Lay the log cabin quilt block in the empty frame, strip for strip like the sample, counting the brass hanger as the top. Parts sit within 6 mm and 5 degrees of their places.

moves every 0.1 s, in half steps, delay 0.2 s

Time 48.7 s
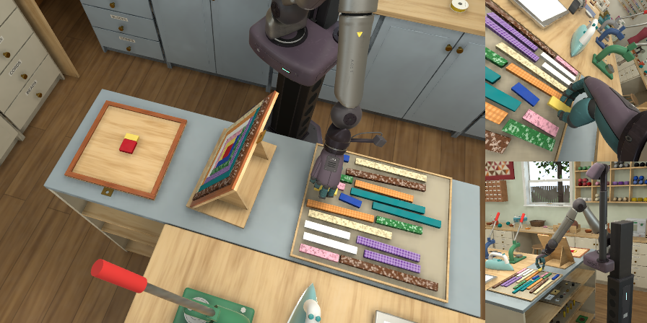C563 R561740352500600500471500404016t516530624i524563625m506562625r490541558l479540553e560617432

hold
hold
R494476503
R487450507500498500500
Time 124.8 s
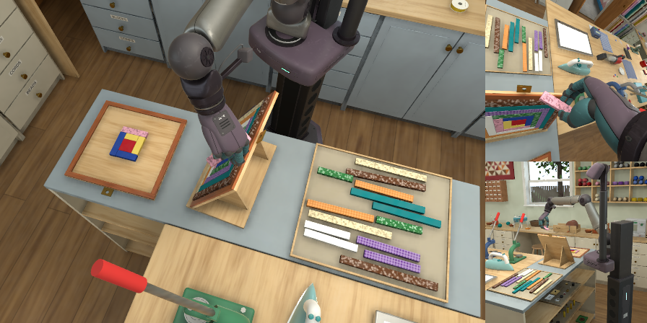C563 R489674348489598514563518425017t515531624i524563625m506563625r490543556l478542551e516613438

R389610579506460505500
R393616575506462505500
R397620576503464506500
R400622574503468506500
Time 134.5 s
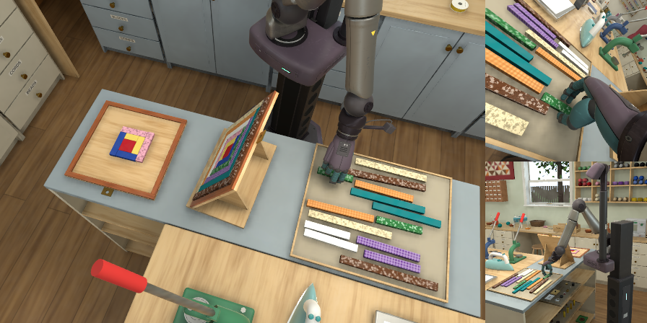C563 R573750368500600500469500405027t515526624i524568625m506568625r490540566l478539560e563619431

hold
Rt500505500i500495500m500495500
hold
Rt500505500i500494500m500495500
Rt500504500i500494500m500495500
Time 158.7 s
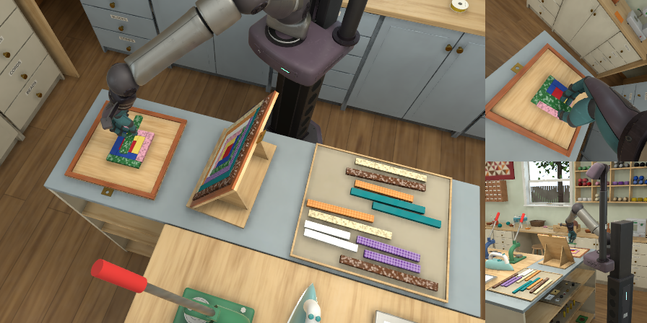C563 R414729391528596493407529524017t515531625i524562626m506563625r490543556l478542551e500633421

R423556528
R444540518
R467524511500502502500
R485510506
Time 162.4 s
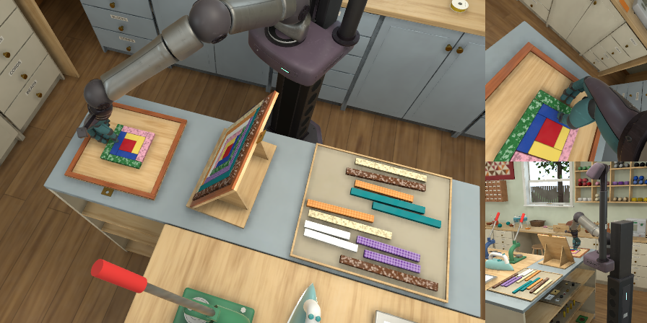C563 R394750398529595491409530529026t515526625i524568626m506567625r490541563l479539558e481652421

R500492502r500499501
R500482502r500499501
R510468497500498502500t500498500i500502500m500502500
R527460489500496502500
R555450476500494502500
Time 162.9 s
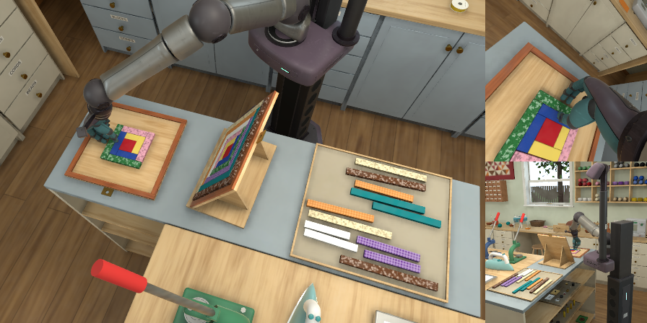C563 R394749398529595491409530529026t515527625i524568626m506567625r490540566l479539560e481652421

R580436464500490502500
R602420452500484502500e592426486
R618406446502480504500e607418493
R629398441502476504500e614416502
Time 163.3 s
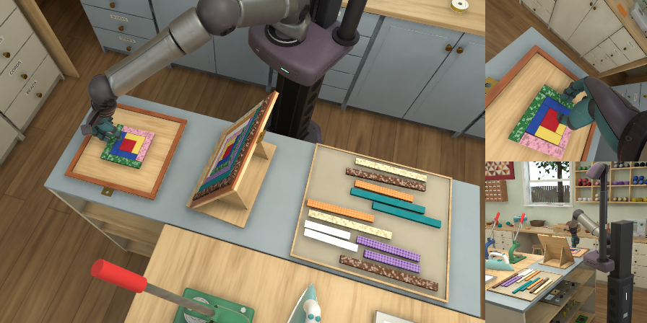C563 R400741395528596492408529526029t515525625i524570626m506569625r490540566l479539560e488644421

R633396440502472504500
R635394440502470504500
R633394440502466504500
R633394440499464506500
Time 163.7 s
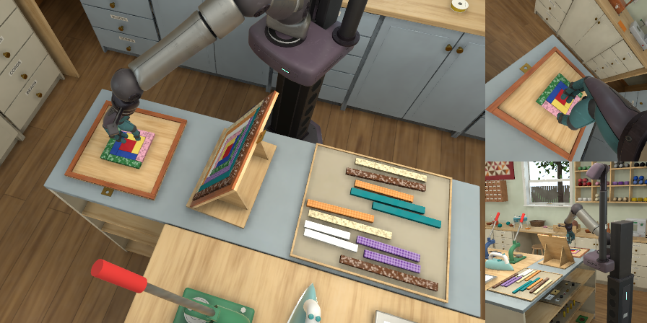C563 R420726385526597496405526514030t515525625i524570626m506569625r490540566l479539560e506630421

R633394440499462506500
R633394440499462506500
R635394440499460506500
R635394440499458506500
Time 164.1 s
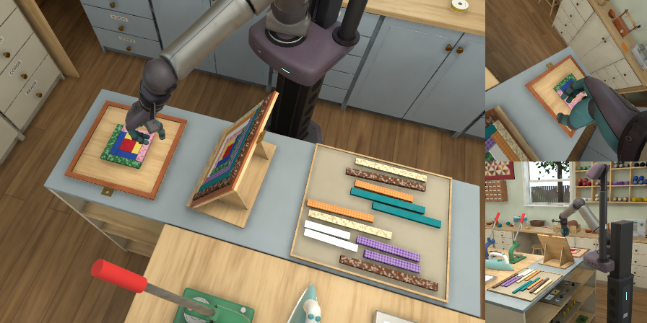C563 R442708375523597501403523495030t515525625i524570626m506569625r490540566l479539560e523618428

R635396440499458508500
R635398438497456508500
R637402438497456508500
R643410437495456506500
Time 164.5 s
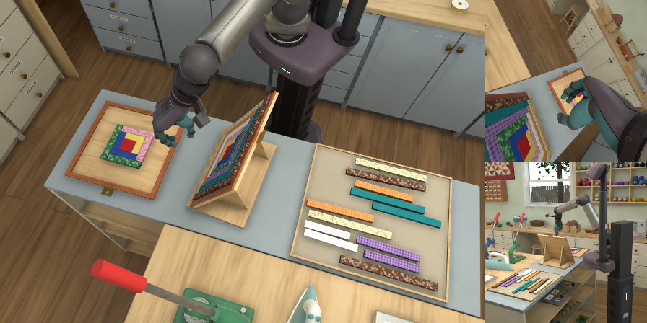C563 R464691364518598505406519473030t515525625i524570626m506569625r490540566l479539560e535610438

R650422435495456506500
R654450434495456506500
R656486434495456506500
R651530438495456506500
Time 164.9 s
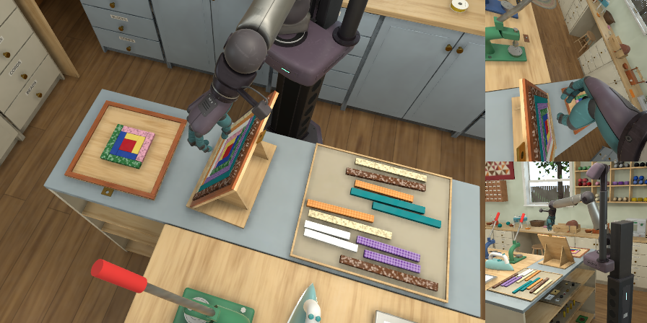C563 R487676353512599507415514450030t515525625i524570626m506569625r490540566l479539560e540607446

R641572445493458505500
R630604451493458505500e539516472
R619624458494460503500
R610634463494462503500
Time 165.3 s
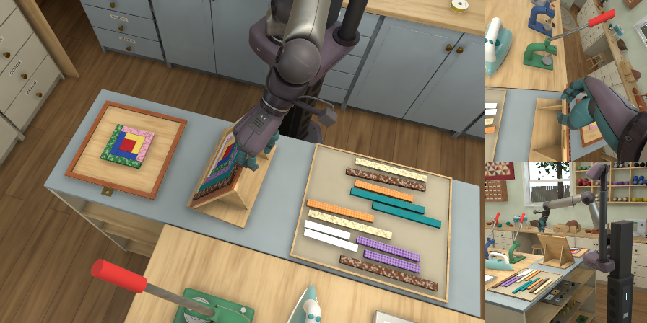C563 R512678342506600507429509430030t515525625i524570626m506569625r490540566l479539560e545607446

R604640467494464503500
R600642468492466503500
R600644468492468501500
R598642468494472501500
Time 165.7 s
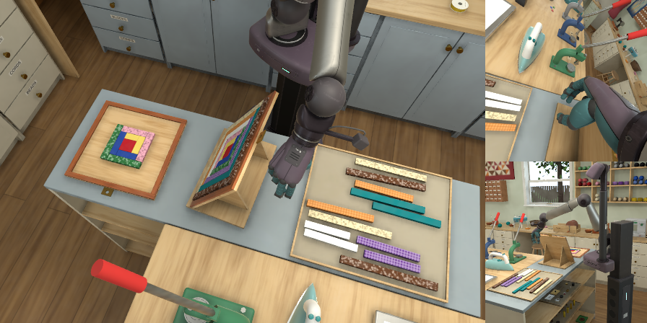C563 R531700335503600505447506416030t515525625i524570626m506569625r490540566l479539560e551611439

R598640468494474501500
R592630472496478502500
R581614474496482500500
R564590481496488500500
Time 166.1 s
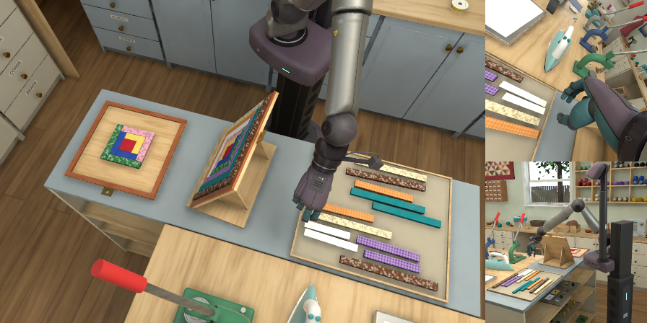C563 R547723329501600502462502408030t515525625i524570626m506569625r490540566l479539560e559620428

R550568485496492500500
R533544491
hold
R508508501
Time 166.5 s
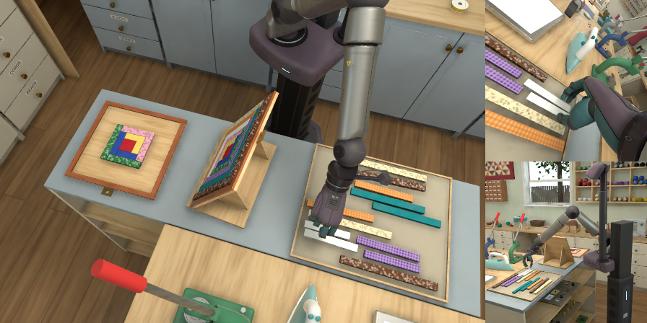C563 R559740325500600500470501405030t515525625i524570626m506569625r490540566l479539560e567631420

hold
hold
hold
hold
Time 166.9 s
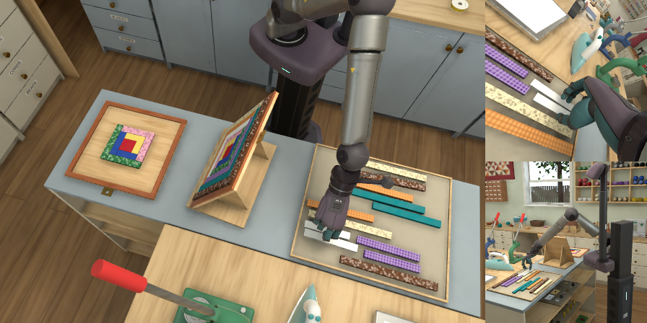C563 R561743324500600500471500404030t515525625i524570626m506569625r490540566l479539560e569633419

hold
R498498502
hold
R498498504
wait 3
R495502491490500503500
R492506479479500506500
R489510471471500509500
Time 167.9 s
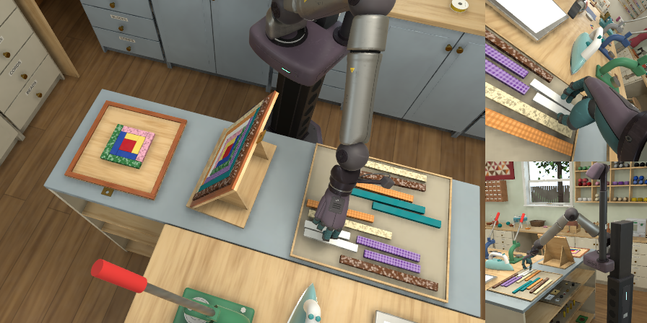C563 R561743324500600500471500404030t515525625i524570626m506569625r490540566l479539560e569633419

R491512469469498511500
R494514477475498507500
R497516490
R498512498494500501500
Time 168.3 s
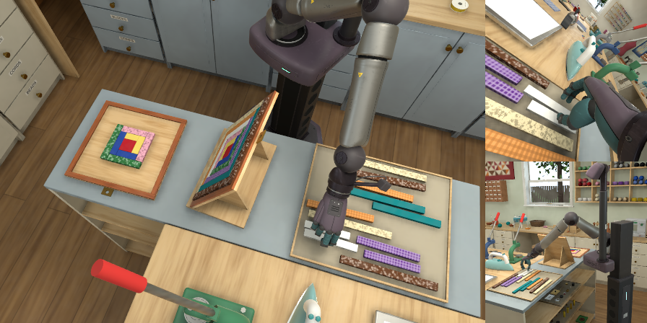C563 R559745319495599485471484406030t515525625i524570626m506569625r490540566l479539560e578639419

R498506500
R498502496
R497498490
R495498487
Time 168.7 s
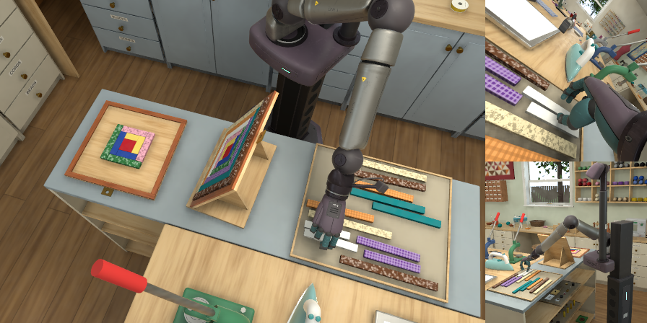C563 R559747317495598481472480406030t515525625i524570626m506569625r490540566l479539560e583645419

R495500487
R495500491
R497500492
R495502491
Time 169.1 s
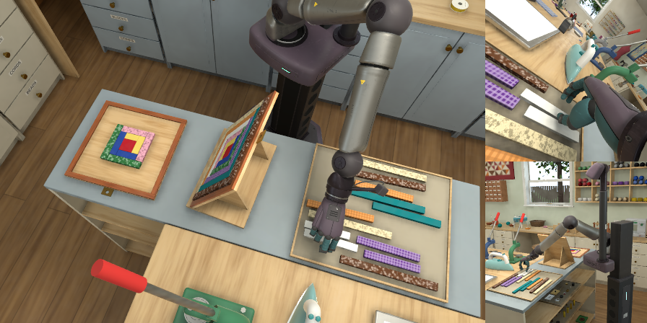C563 R558747315494598481472480406030t515525625i524570626m506569625r490540566l479539560e582645418

R495504489
hold
R498500496
R500492502t501500500
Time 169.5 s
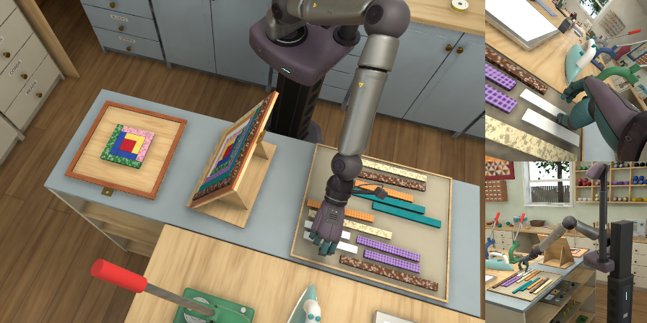C563 R558748313494598481472480406030t515524625i524570626m506569625r490540566l479539560e581646417

R499484506500500500500
R504480517506500499500
R507482529515500496500
R510484539519500494500
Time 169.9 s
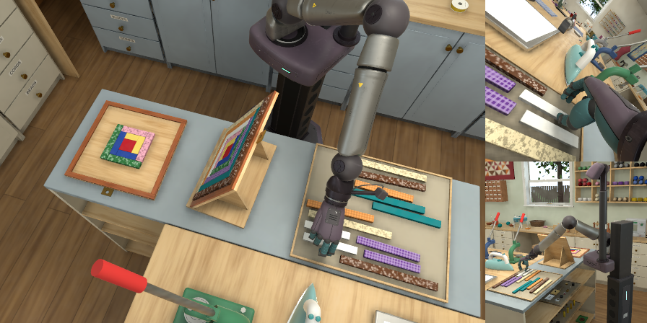C563 R557747313494598481472480406030t515524625i524570626m506569625r490540566l479539560e580646416

R511486543521500494500
R513488546523500494500
R513488544521500492500
R511490531515500494500
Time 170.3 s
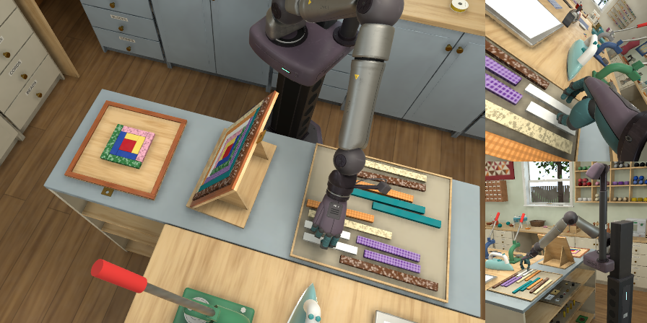C563 R559745319497600491471491405030t515524625i524570626m506569625r490540566l479539560e575639418

R504492519508500497500
R503496508
hold
hold
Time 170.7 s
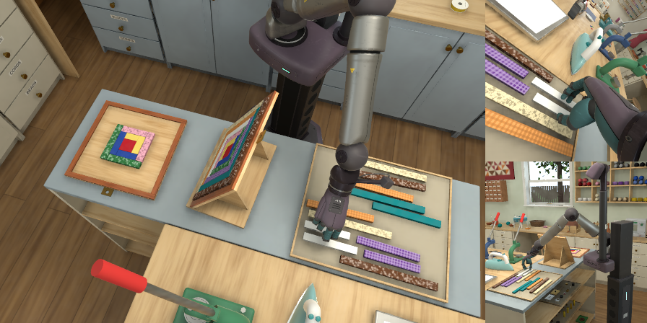C563 R561743324500600499471499404030t515524625i524570626m506569625r490540566l479539560e569634419

hold
R500502502t500503500i500497500m500499500
R498506502t500507499i499495499m500497499r500500499l500500499
R498508502t500502500i500498500m500499500r499500500l501500500
R498510502t500506499i500496499m500497499r500500499l500500499
R500512502t500501500i500499500m500500501r500500501l500499500
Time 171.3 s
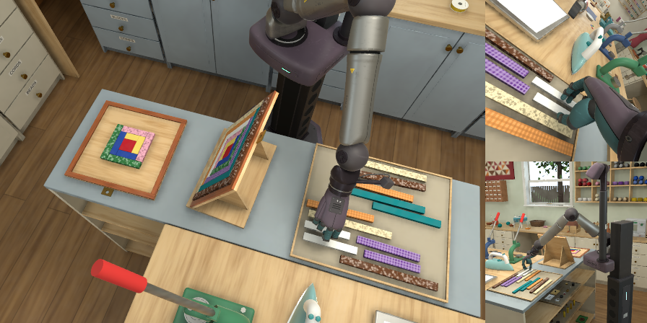C563 R561744324500600500471500404026t515527624i524567626m506568625r490540566l479539560e569634418

R500518502t500505499i500497500m500498500r500500499l500500499
R500522502t500499500i499500500m500500501r500500501l500500501
R500524502t499498500i500501500m500498500
Ri500501500m500499500
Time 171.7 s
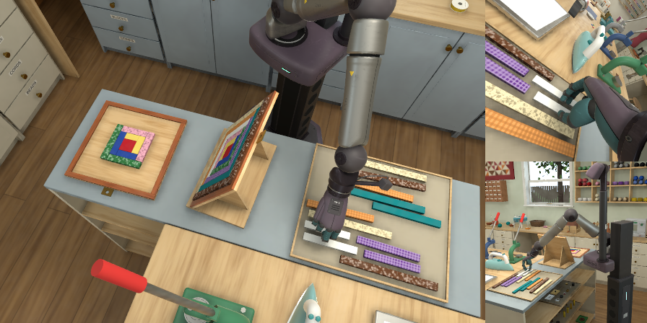C563 R561746324500600500471500404020t516531624i524564625m506567625r490540566l479539559e569635417

R500508502t500493501i501506500m500505500
hold
hold
Rt500498500
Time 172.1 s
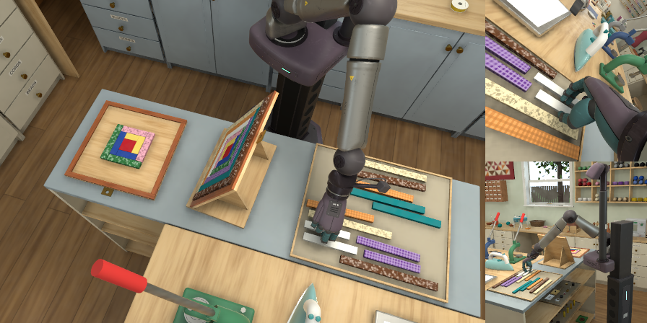C563 R561749324500600500471500404023t515528624i524566625m506566625r490540566l478539560e570637416

hold
Rt500499500
hold
R500502504
R500506504t500505500i500496500m500495500
R500508504
Rt500505500i500496500m500495500
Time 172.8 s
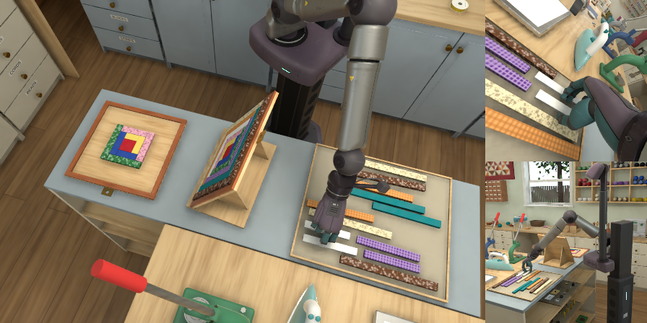C563 R561749324500600500471500404031t515524624i524570625m506570625r490540566l478539560e570637416

R500500502t500505500i500495500m500495500
Rt500504500m500495500
Rt500499500i500495500m499500500
Rt500502499i499499500m500499499
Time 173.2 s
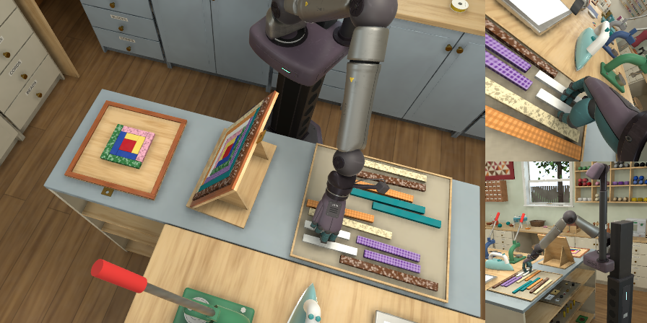C563 R561751324500600500471500404020t515529625i524565625m506564625r490540566l478539560e571638416

Rt500508498i499498499m500497498r500500499l501500499
Rt501513497i499497499m500494498r500500497l501500497
Rt501513496i499495498
Rt501512497r500500497l501500497
Rt501511497m500494498r500500497l501500497
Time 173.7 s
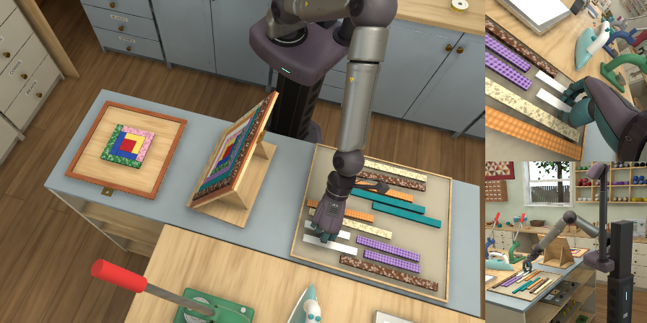C563 R561751324500600500471500404017t515531624i524563625m506563625r490540564l479539558e570638416

Rr500500497
R500494502r500500497l500500498
R500488502r500500497l500500498
R500472502
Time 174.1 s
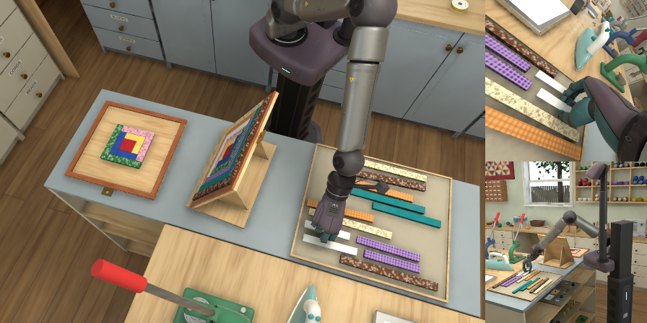C563 R561751324500600500471500404017t515531624i523563625m507563625r490540561l479539555e570638416

R500454504r500501498l500501498
R500442504
R500436504
R500446502m499494498r499501499l500501499
